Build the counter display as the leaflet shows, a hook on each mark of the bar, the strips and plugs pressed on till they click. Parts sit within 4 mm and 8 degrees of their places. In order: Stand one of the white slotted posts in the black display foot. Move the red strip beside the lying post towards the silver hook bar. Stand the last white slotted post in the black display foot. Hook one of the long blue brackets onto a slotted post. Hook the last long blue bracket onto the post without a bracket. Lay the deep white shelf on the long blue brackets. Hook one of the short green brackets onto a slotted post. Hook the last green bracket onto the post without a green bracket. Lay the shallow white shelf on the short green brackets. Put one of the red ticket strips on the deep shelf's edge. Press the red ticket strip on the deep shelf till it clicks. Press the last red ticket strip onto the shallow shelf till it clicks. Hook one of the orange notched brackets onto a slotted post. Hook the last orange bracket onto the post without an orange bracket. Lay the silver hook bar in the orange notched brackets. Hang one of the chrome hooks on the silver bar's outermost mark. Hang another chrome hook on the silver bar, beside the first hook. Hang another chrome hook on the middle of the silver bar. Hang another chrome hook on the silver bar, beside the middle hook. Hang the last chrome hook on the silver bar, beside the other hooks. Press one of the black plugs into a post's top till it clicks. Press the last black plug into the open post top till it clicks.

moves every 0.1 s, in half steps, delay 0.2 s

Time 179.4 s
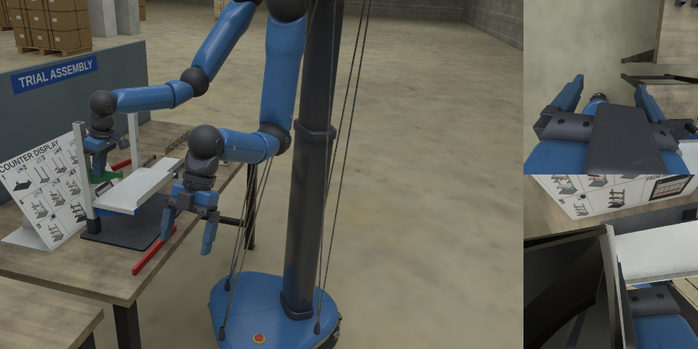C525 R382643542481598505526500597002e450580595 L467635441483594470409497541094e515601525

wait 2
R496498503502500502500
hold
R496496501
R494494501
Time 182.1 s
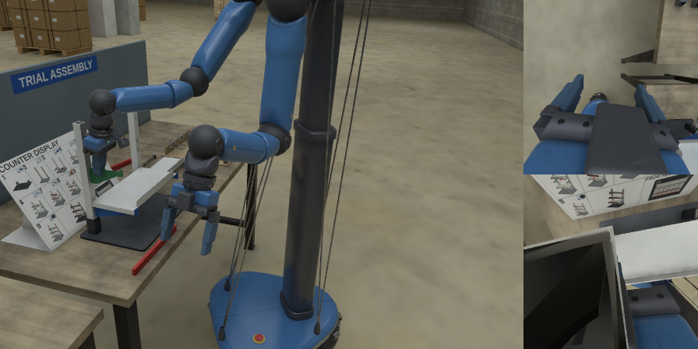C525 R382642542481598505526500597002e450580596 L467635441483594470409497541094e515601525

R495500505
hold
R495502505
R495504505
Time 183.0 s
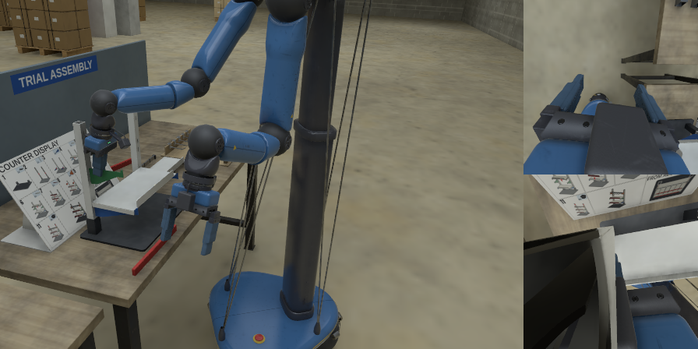C525 R382643542480598504526501597002e450581596 L467635441483594470409497541094e515601525

R492498497
R493498495
R493496495
R493494495
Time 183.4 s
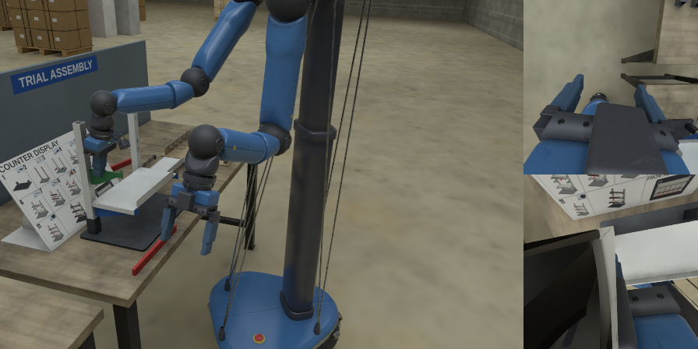C525 R382643542481598504526501596002e450580596 L467635441483594470409497541094e515601525

R493492495
R493490495
R493488493
R493488493
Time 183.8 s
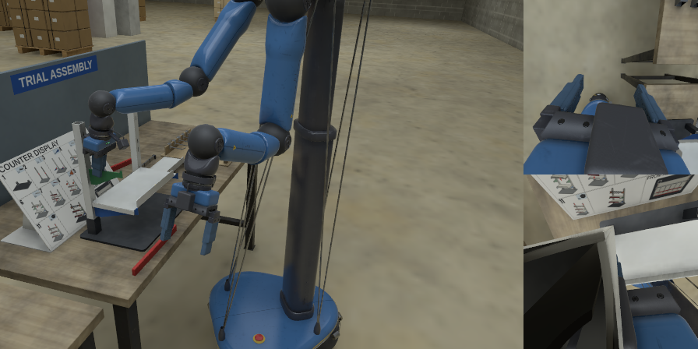C525 R382643542482598505527500596002e449579595 L467635441483594470409497541094e515601525

R493490495
R493488495
R493488493
R493488495
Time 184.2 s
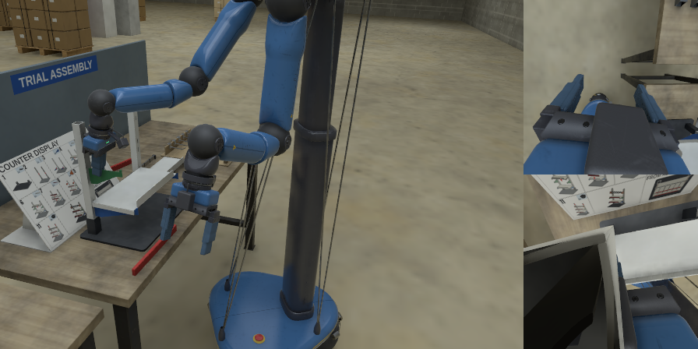C525 R382642542482598505527500596002e449579595 L466635441483594470409497541094e515601525

R494490497501498504500
R494492499
R494494501504500502500
R494496501504500502500
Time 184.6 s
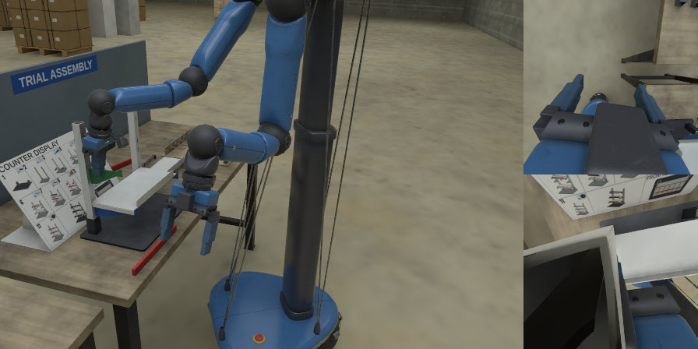C525 R382642542482598506526499596002e449579595 L466635441483594470409497541094e515601525

hold
R494498501
hold
R494500503
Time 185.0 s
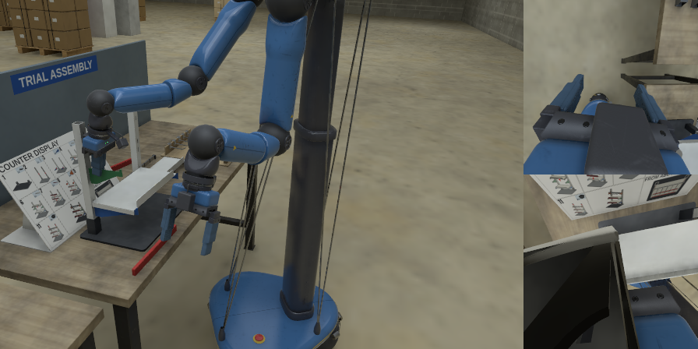C525 R382642542482598507526498596002e449578594 L467635441483594470409497541094e515601525

hold
R496500503
hold
R496498503
R495496505
R495498507
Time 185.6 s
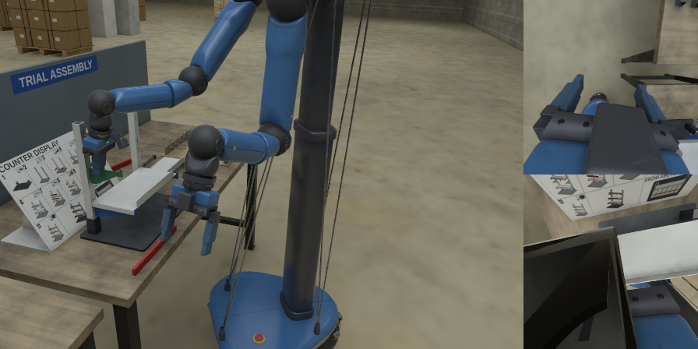C525 R382642542482598507526498597002e449579594 L467635441483594470409497541094e515601525

R497496508
hold
R495496507
R497498510
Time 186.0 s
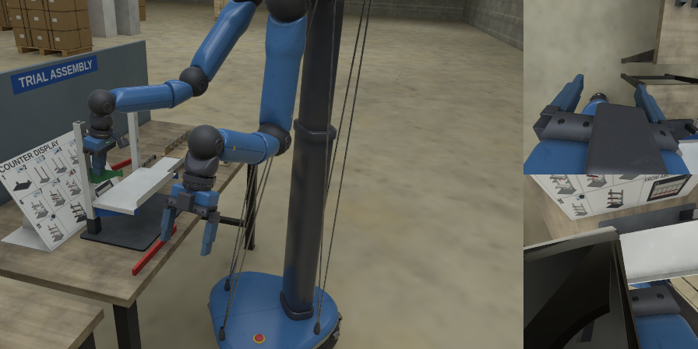C525 R382642542482598506526499597002e449579595 L467635440483594470409497541094e515601525

hold
R496498512
R498500514
R498502514
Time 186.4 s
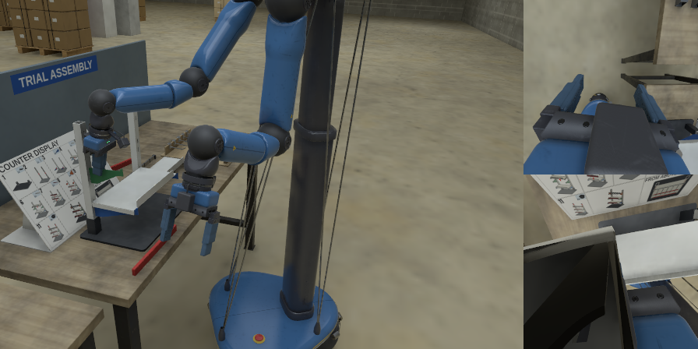C525 R382642542482598506525499597002e450580595 L467635440483594470409497541094e515601525

R496504512
R497504510500502502500
R495504505496502503500
R496502503494502503500
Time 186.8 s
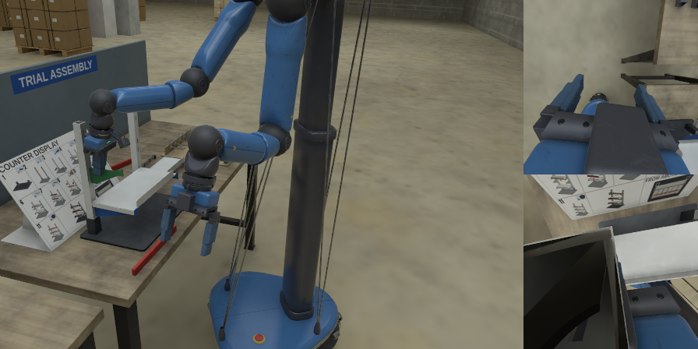C525 R382642543481598505525500597002e450580596 L467635440483594470409497541094e515601525

R494502501494502501500
R494500501496502501500
R494500501
R494498501502502500500
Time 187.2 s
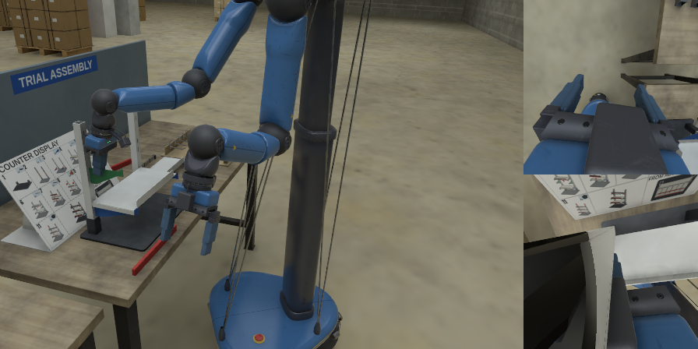C525 R382642542480598502526504597002e451582597 L467635441483594470409497541094e515601525

R494498501504500501500
R496500503504500501500
hold
R496502503
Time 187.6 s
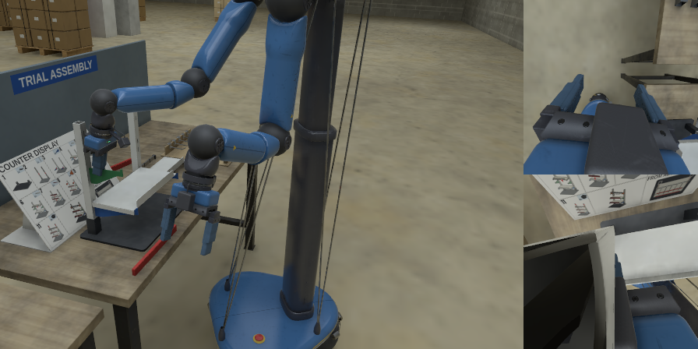C525 R382642542480598503526502597002e450581596 L467635441483594470409497541094e515601525

R496504503
R496506503
R496506503502500500500
R494506503
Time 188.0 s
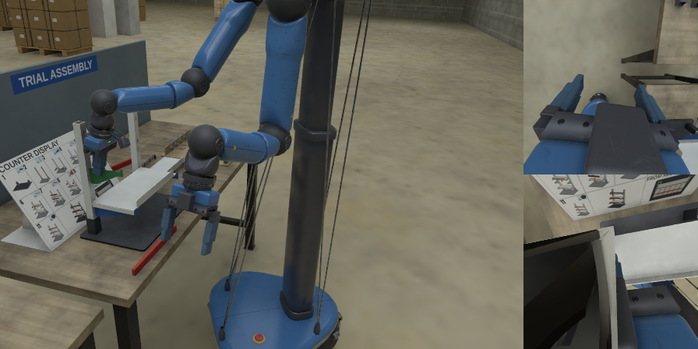C525 R382642542480598504526502597002e450581596 L467635441483594470409497541094e515601525

R494504501
hold
R494506499
R494508499
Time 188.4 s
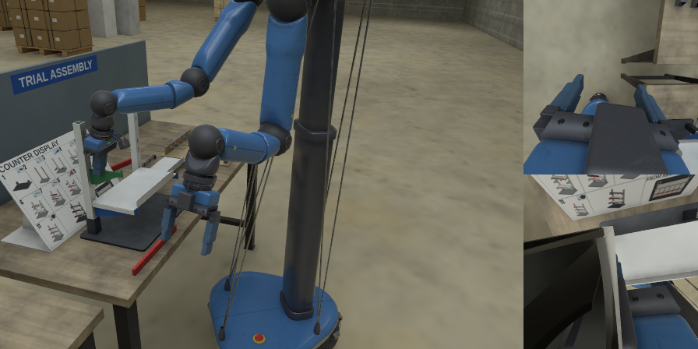C525 R382643542480598505526501597002e450580596 L467635441483594470409497541094e515601525

R494508497
R494506497
R494506497
R493506495
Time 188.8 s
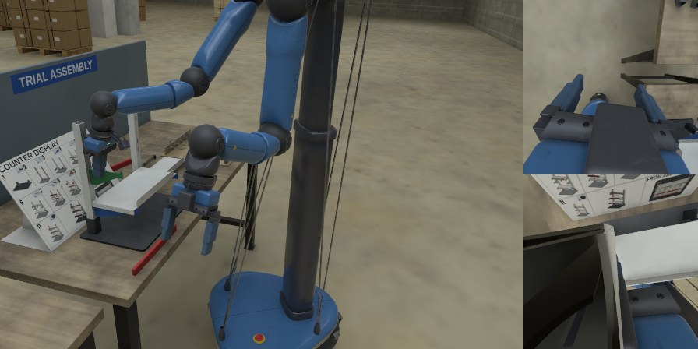C525 R382643542480598505526500596002e450580595 L467635441483594470409497541094e515601525

R493504493
R495502495
R494500497500498500500
R496498499504498499500
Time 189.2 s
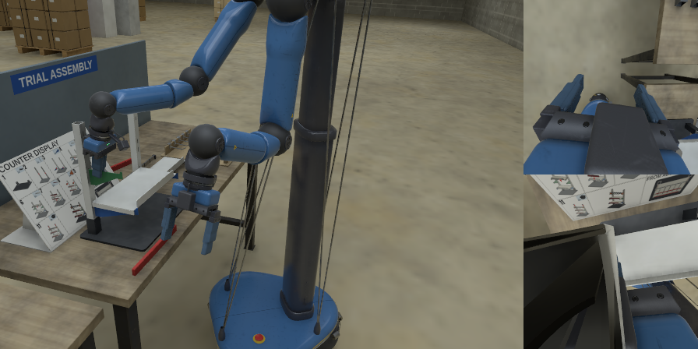C525 R382643542480598506527500596002e449579594 L467635441483594470409497541094e515601525

R496496501
R496496501502500500500
R496496503502500500500
hold
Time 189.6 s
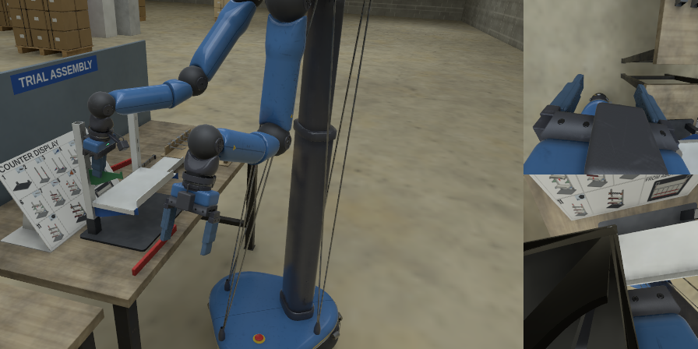C525 R382643542481598507526498596002e449579594 L467635441483594470409497541094e515601525

R498498502500500502500
R496496499
R494494499
R494494497
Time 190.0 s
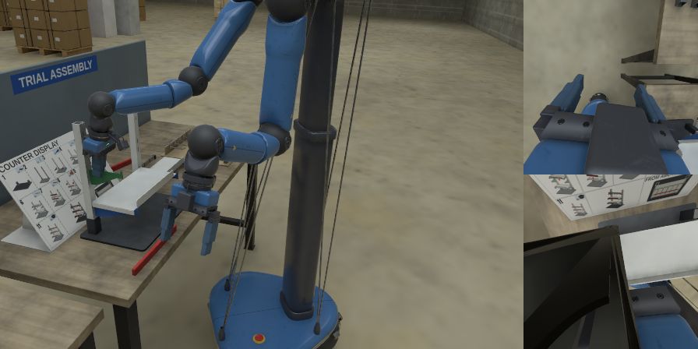C525 R382643542481598508526498596002e449579594 L467635441483594470409497541094e515601525

hold
R495492495
R493490495
R493490495
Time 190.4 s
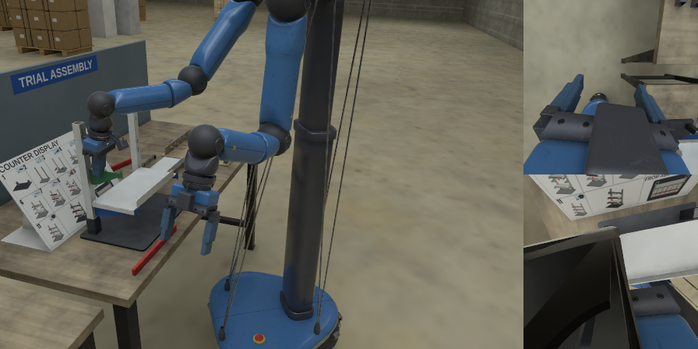C525 R382643542482598508527497596002e449578594 L467635441483594470409497541094e515601525

R493490493
R493488493
R493488493
hold
